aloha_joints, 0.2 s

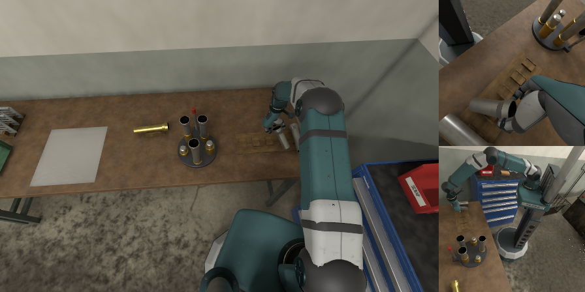R joints -20 70 66 49 -98, 616 170 911, 23 -55 -80, -42 69 -59, 26, tips 15 18 125, 15 74 125, 7 44 65. Torso joints 803. Base. Camera 0 201 1737, 44 20 -88, 42 -91 0
[-0.357, 1.213, 1.147, 0.855, -1.709, 0.27, 0.015, 0.018, 0.125, 0.015, 0.074, 0.125, 0.007, 0.044, 0.065, 0.803, 0.000, 0.000, 0.000]

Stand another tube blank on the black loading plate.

[-0.373, 1.061, 1.353, 0.777, -1.648, 0.11, 0.016, 0.032, 0.122, 0.016, 0.060, 0.122, 0.007, 0.044, 0.063, 0.803, 0.000, 0.000, 0.000]
